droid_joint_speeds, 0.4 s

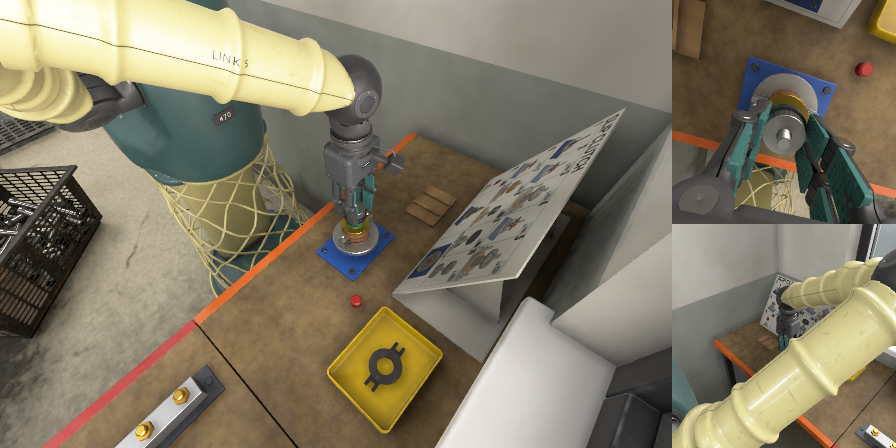R joints 130 21 54 117 -61 -59 -107, 600 22 140, 0 0 -100, 5 -100 0, 36. Torso joints 611. Base. Camera 874 -261 588, -47 40 -79, 71 70 -7

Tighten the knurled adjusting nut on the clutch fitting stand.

[0.22, -0.17, -0.26, -0.01, 0.26, 0.24, 1.32, 1.00, 0.000, 0.000, 0.000, 0.000]
